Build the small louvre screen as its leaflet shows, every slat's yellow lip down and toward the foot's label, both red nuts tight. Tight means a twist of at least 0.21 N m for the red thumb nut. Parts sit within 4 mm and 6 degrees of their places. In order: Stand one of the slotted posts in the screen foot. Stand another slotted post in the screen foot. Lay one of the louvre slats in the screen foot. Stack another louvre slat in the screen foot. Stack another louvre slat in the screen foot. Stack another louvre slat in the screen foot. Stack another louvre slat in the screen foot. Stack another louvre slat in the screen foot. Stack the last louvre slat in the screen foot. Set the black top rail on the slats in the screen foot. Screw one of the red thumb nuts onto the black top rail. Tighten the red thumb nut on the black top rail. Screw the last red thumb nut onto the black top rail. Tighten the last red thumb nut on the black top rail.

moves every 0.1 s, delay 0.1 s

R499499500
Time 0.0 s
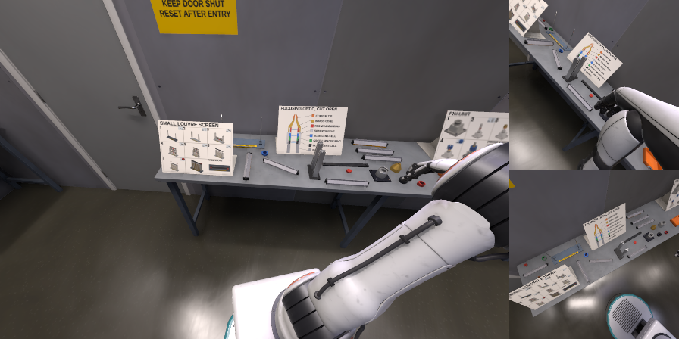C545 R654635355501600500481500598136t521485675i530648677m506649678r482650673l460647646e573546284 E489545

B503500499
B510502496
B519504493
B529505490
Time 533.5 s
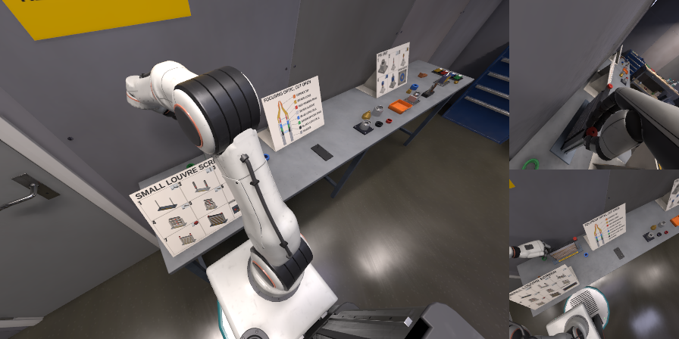C552 R441637403501600500581499559017t522547677i534584678m508588678r486561579l469559572e485542309 E466552

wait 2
Rt501516495m500491496
Rt500507498i499497499m500496498
Rt500499500i500501500m500501500
Rt500499500
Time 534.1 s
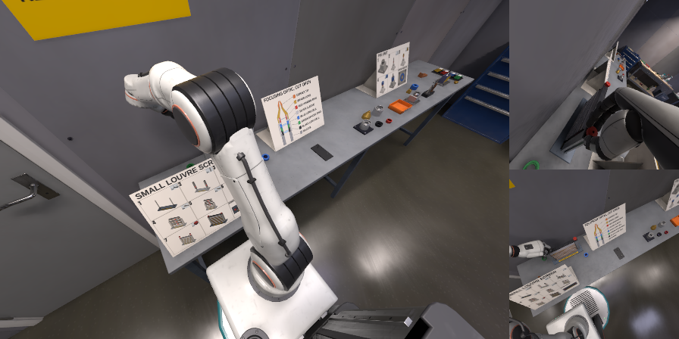C552 R441637403501600500583500556018t521547677i534585678m508589678r486561579l469559572e484543310 E466552

Rt500498500i500501500m500501500
Rt500498500i500502500m500502500
Rt500496500i500503500m500503500
Rt500494500i500508500m500507500r500497504l501498505
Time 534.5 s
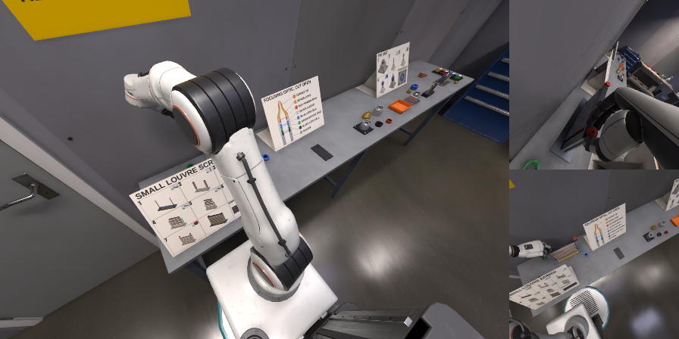C552 R441637403501600499583500556025t521544677i534588678m508592679r486561579l469559572e484543310 E466552

Rm501505499r500497509l500498505
Ri500504500m501501500r500497509l501498508
Rm500498500r500500503
R502499500500499500500m500498500r500500503l500501504
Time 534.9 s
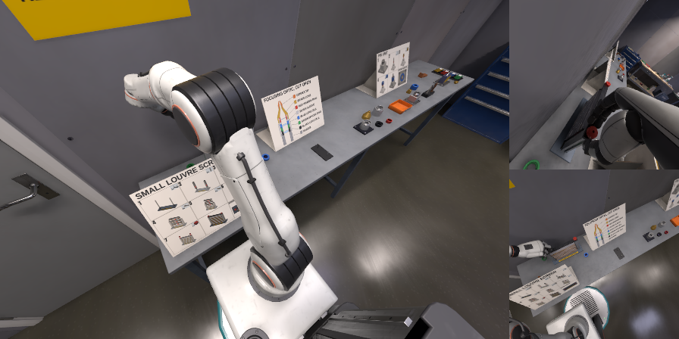C552 R441637403501600499583500556035t521539677i534594678m509595678r486557589l470556580e484543310 E466552

R501499500500496500500r500500503l500500502
R501499499500491500500l501499503
R502499498500487500500r500500503
R502499499500482500500
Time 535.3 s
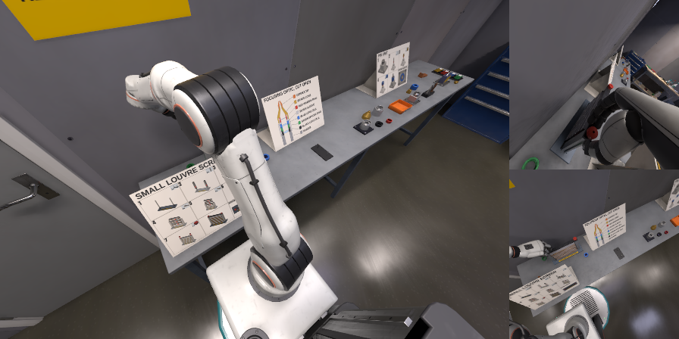C552 R441637403501600499577500564034t521539677i534594678m509595678r486557592l470556584e486542308 E466552

R501498499500477500500
R501498498501472501500r500500501
R501499498501469501500
R502499498500467501500
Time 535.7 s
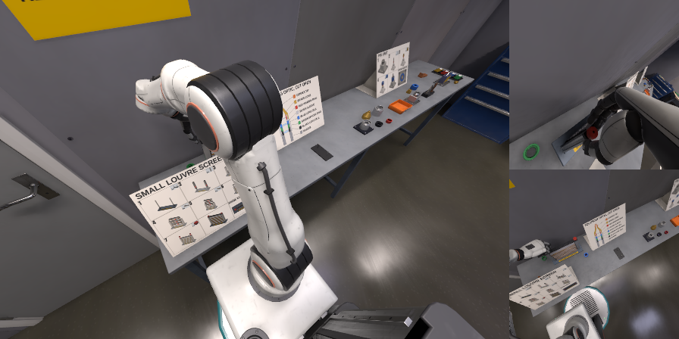C552 R441637404502600500541500591034t521539677i534594678m509595678r486557594l470556584e495536300 E466552

R502499498500468501500
R503498498501468501500
R502499498501468501500
R502499498500472502500
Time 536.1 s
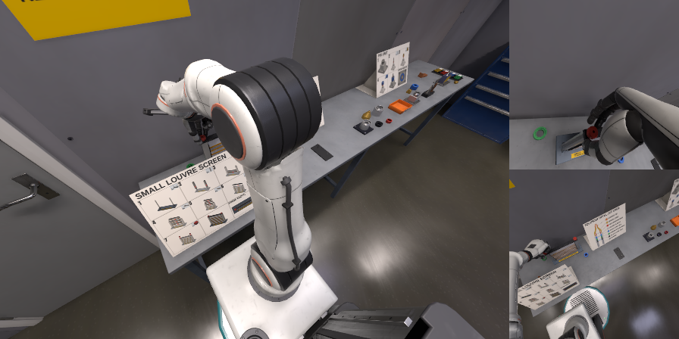C552 R441637403502600500499500600034t521539677i534594678m509595678r486557594l470556584e502534295 E466552

R503498499500478502500
R503497500501480501500
R502499499500481501500
R502499499500482501500
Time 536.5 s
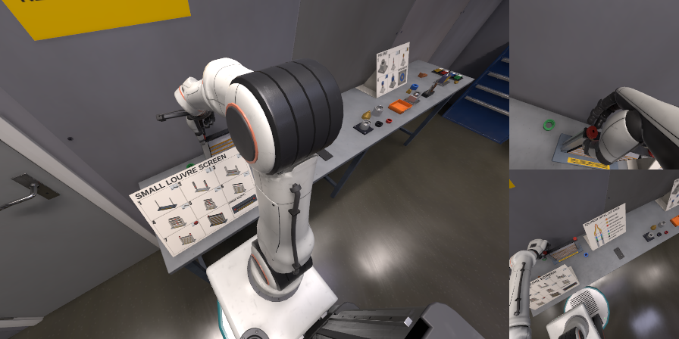C552 R441637403502600500461500592034t521539677i534594678m509595678r486557594l470556584e506533292 E466552

R502499500500482501500
R502499500500482501500
R501499501499483501500
R501500500499481501500
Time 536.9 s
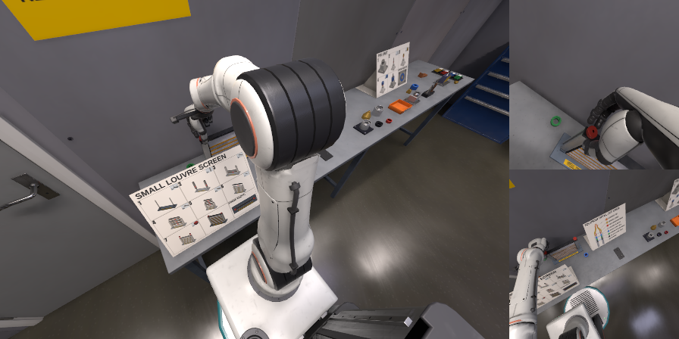C552 R441637403502600501438500578034t521539677i534594678m509595678r486557594l470556584e507533294 E466552

R501500500499480501500
R501499500500479501500
R501499500499476501500
R501499500499473501500
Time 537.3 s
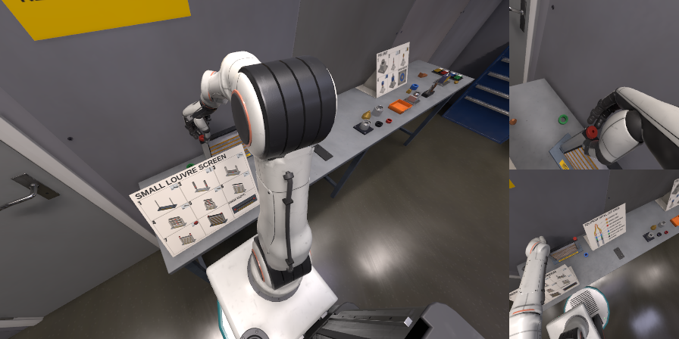C552 R441637403501600502415500553034t521539677i534594678m509595678r486557594l470556584e506534300 E466552

R502499501499470501500
R502499500499468501500
R501500500498467501500
R501500501498467501500
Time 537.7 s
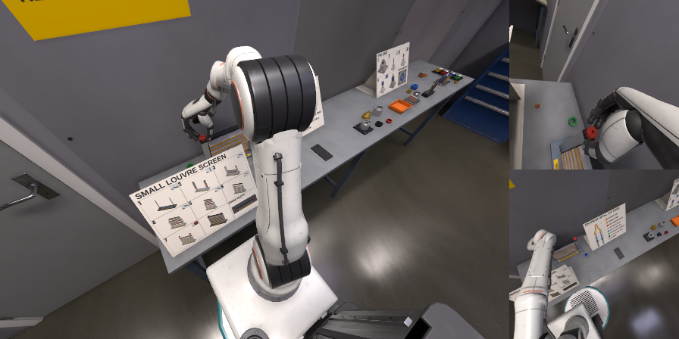C552 R441637403500600502401500514034t521539677i534594678m509595678r486557594l470556584e505537308 E466552

R501500501498467500500
R501500499498468500500
R501500499498471500500
R500500499499473499500
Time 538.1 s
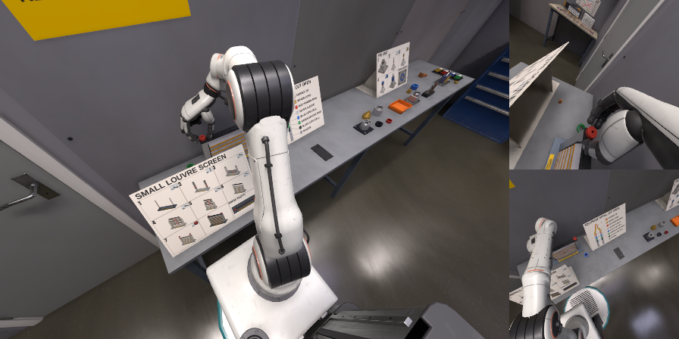C552 R441637403499600502408500460034t521539677i534594678m509595678r486557594l470556584e500546325 E466552

R500499499499477499500
R500499499498483499500
R501499500498488499500
R500500500499493499500
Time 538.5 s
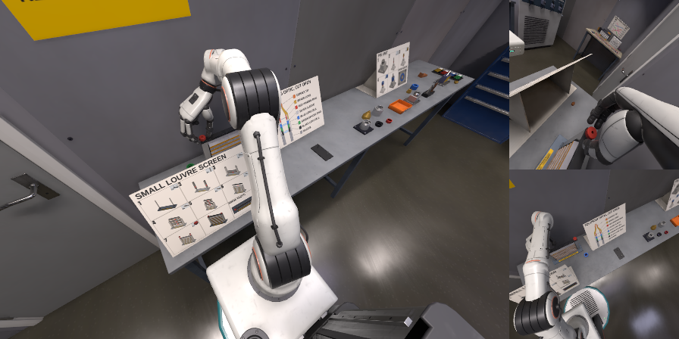C552 R440637403499600501422500438034t521539677i534594678m509595678r486557594l470556584e497551331 E466552

R500500499499497500500
R500499499499499500500
R501499499
hold
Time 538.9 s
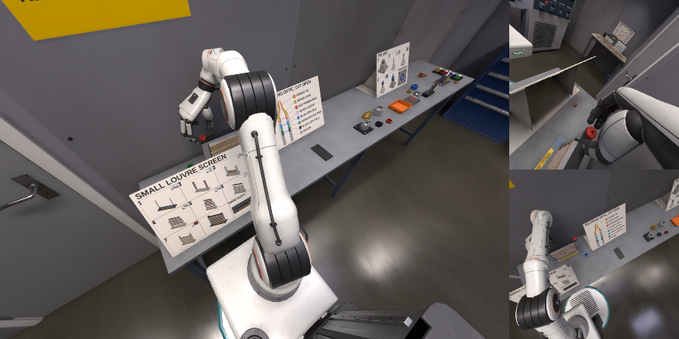C552 R440637403499600500425499434034t521539677i534594678m509595678r486557594l470556584e496553333 E466552

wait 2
Rt500506500i500494500m500494500
hold
Rt500505500i500494500m500494500
Rt500505500i500494500m500494500
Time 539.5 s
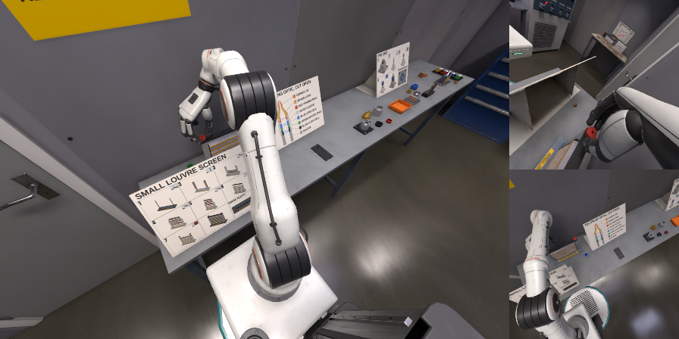C552 R440637403499600500425500434024t521544677i534589678m509589678r486557594l470556584e496553333 E466552

Rt500500499i500494500m500499500
Ri500493499m500500499
Rt500505499i499498499m500496498
Rt501513498i499496499m500493498r500500497l500500498
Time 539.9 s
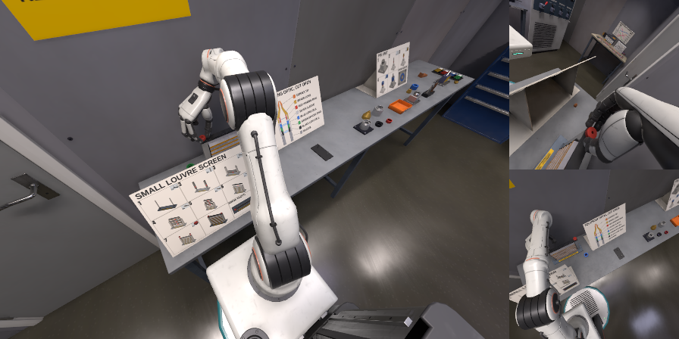C552 R440637403499600500425499434021t521544676i534584678m509588678r486557594l470556584e496553333 E466552

Rt501516497i498495498m499492498r500500496l501500496
Rt501514496r500500496
Ri499494498m500492497r500500496l501501496
Rm500492497r500500496l501501496
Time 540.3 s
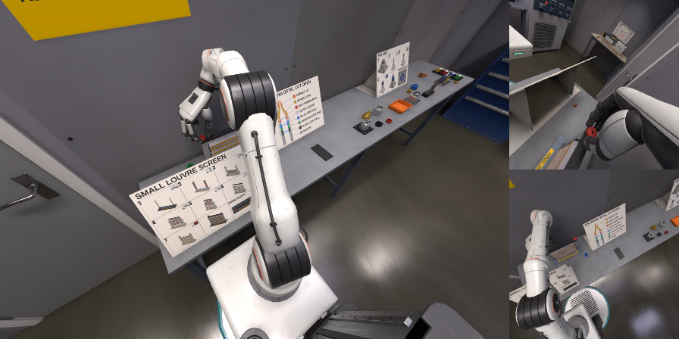C552 R440637403499600500425499434018t521546677i534584678m509587679r486557589l470556580e496553333 E466552

Rr500501496
Rr500501496l500501497
hold
Rt501514496r499501496l500501497
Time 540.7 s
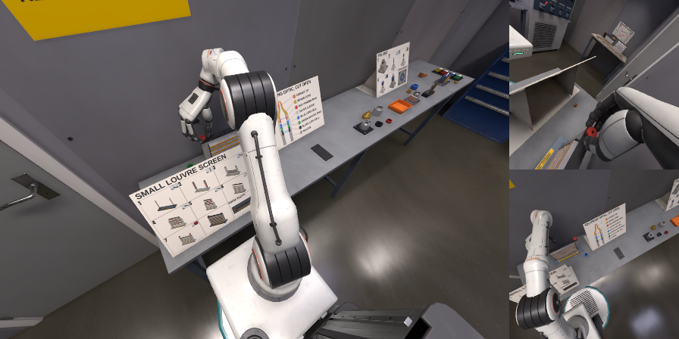C552 R440637403499600500425499434018t522546677i534584678m509587679r486558584l470558576e496553333 E466552

Ri498494498l500501497
R501499499500501500500t501515496i498493498r499501497
R501499499500503500500m500491497r500502498l500501498
R501499499500507500500l500501499
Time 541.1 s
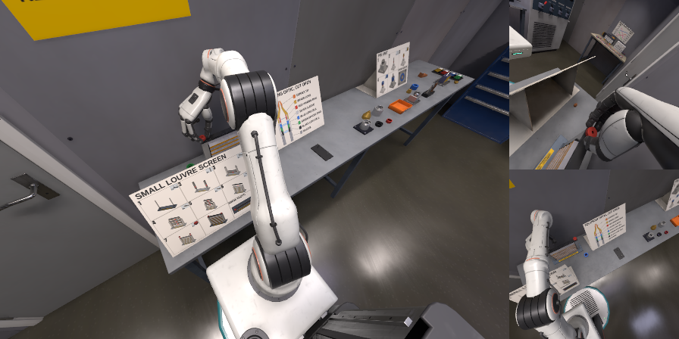C552 R440637403499600500423499436018t521546677i534584678m509587679r486559580l469559573e496553333 E466552

R501499499500513500500
R501499499501518500500r499502499
R501499499501522500500t502517495i499492497m500490496
R501499499501524500500t502518495
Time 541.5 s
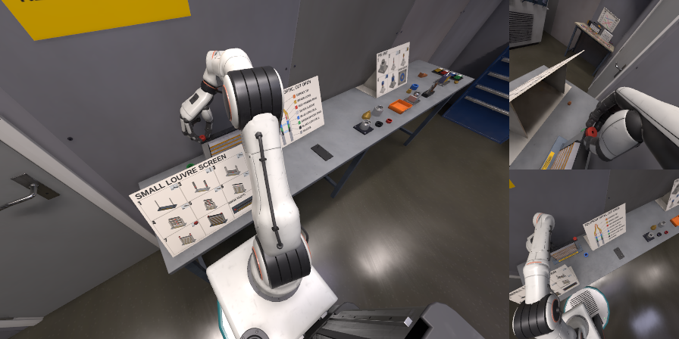C552 R440637403500600500410500457018t521546677i534584678m509587679r485561579l469560572e499548327 E466552

R502499499501525501500
R502499498501525501500
R501499498501525500500
R501499498501525500500
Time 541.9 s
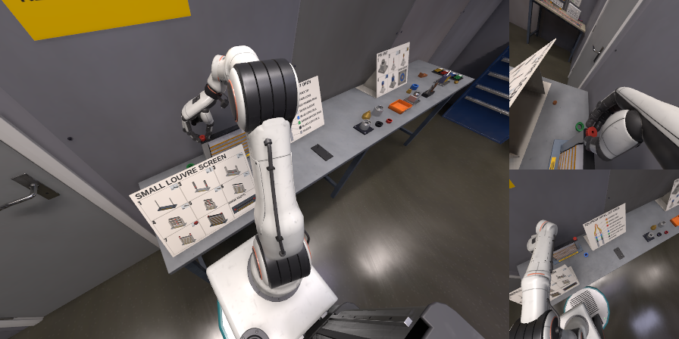C552 R441637403500600500401500489017t521547677i534583678m509587679r485561579l469560572e502543320 E466552

R501499499501525500500
R500499499501525500500
R500499499501525500500
R500499499502525500500
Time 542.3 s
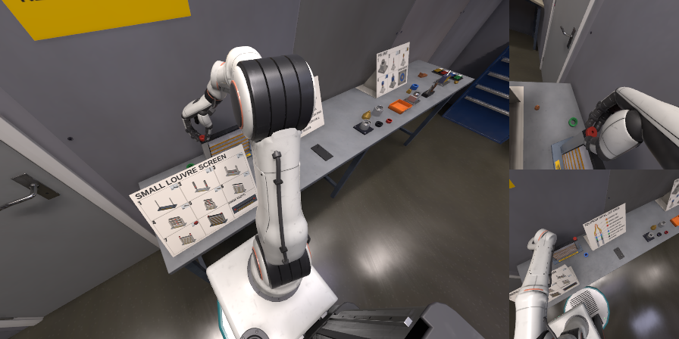C552 R441637404500600499405500532018t521547677i534583678m510587679r485561579l469560572e505537307 E466552

R500499498502525500500
R500499498501524500500
R500500499501524499500
R500500499501523499500
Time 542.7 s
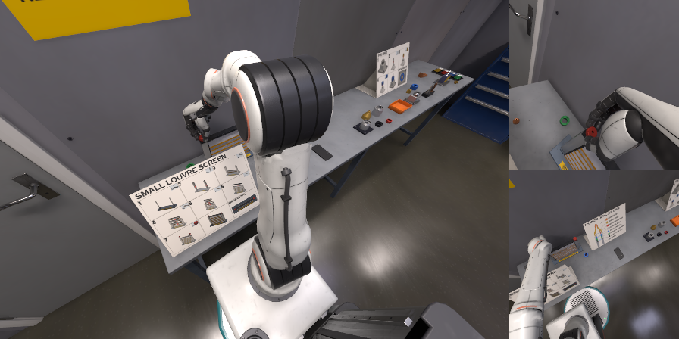C552 R441637404500600500424500565018t521547677i534583678m510587679r485561579l469560572e506534298 E466552

R500500498501520500500
R500500499501515500500
R500500499500510499500
R500500499500506499500
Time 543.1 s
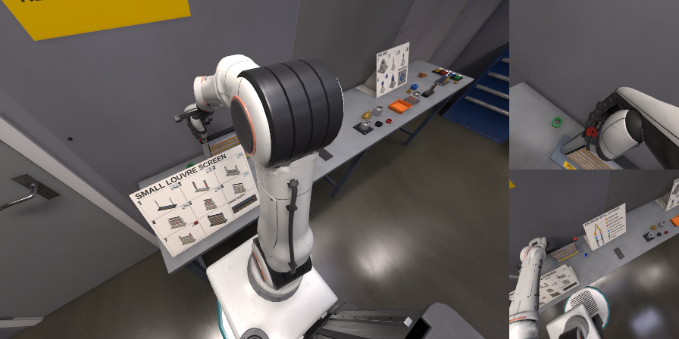C552 R441637404500600500442500582017t521547677i534583678m510587679r485561579l469560572e507533294 E466552

hold
hold
hold
Rt504518494m499489495
R501500499500501500500
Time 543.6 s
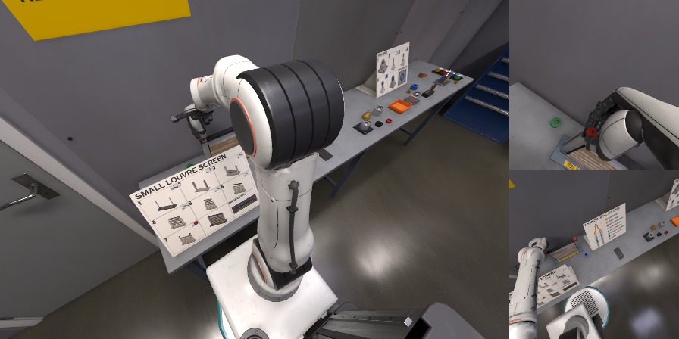C552 R441637404501600501444500583017t521547677i534583678m510587679r485561579l469560572e507533294 E466552

R501500499500503500500
R500500499500507500500
R500499499500513500500
R500499498500517500500
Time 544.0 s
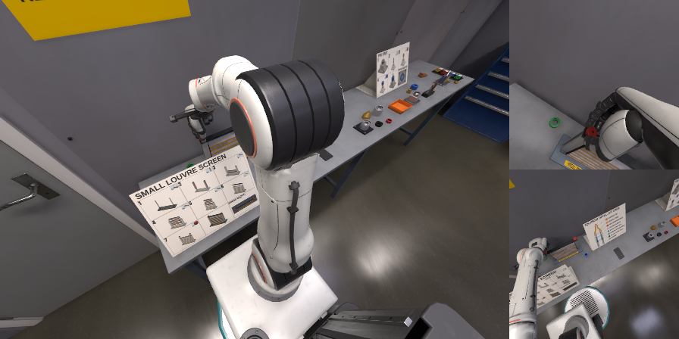C552 R441637404500600501451500587017t522547676i534583678m509587678r485561579l469560572e507533293 E466552

R500499498500518500500
R500499499500519499500
R499499499500521499500
R499500499500523499500t502517495
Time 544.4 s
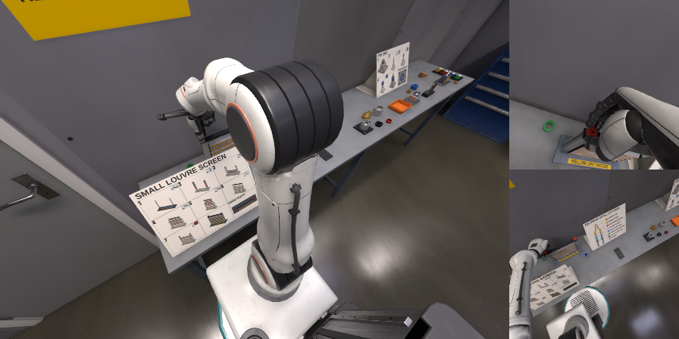C552 R441637404500600500473500596017t522547676i535584678m509587678r485561579l469560572e506533292 E466552

R499500499500525499500
R499500499500526499500
R499499499500526499500
R499499500500526500500
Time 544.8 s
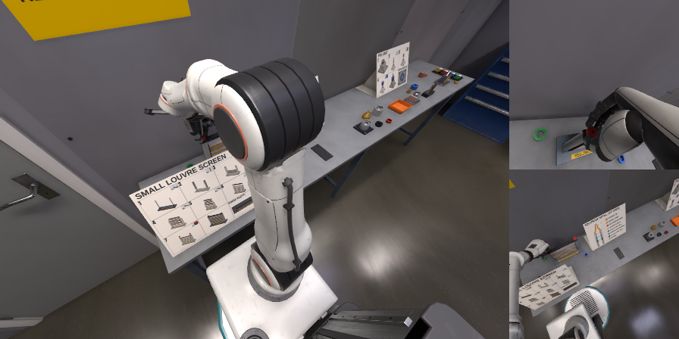C552 R441637404500600500515500599017t521547676i535584678m509587678r485561579l469560572e500534296 E466552

R499499500500525500500
R499499500500526499500
R499499500500526499500
R500499500499525499500
